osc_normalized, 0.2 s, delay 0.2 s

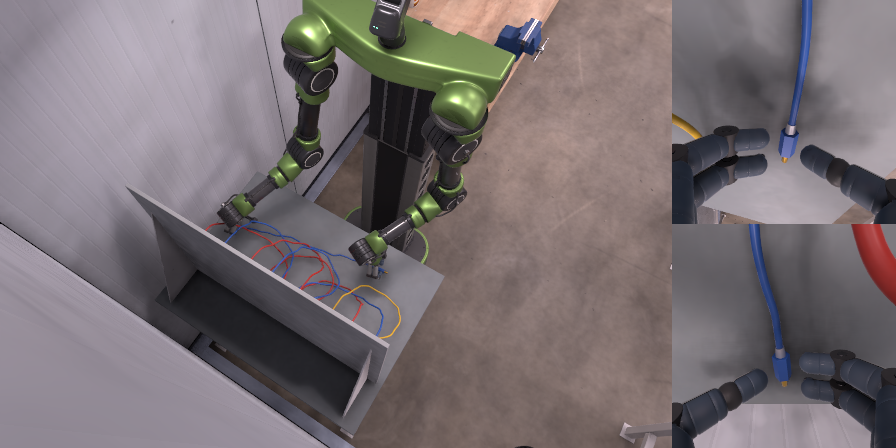R 403 -432 870, 14 -22 -96, 96 25 8, 25, tips 0 -21 130, 12 20 130, -12 20 131. L 266 151 869, 8 27 -96, -98 -15 -12, 24, tips 0 21 129, 12 -20 131, -12 -20 130. Base. Camera 880 404 2692, -34 -25 -91, -53 85 -3

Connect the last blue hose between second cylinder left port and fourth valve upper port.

[0.004, -0.004, -0.023, 0.000, 0.000, 0.000, 0.61, 0.000, 0.000, 0.000, 0.000, 0.000, 0.000, 0.000, 0.000, 0.000, -0.004, 0.001, -0.025, 0.011, 0.020, -0.007, 0.61, 0.000, 0.000, 0.000, 0.000, 0.000, 0.000, 0.000, 0.000, 0.000, 0.000, 0.000, 0.000]
